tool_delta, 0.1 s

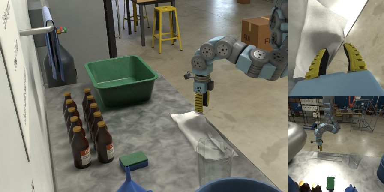R 212 721 1409, 0 100 0, 51 0 86, 48. Base. Camera 783, -3 42 91, 100 7 0

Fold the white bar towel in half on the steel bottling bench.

R510520509499500483496 B500500500
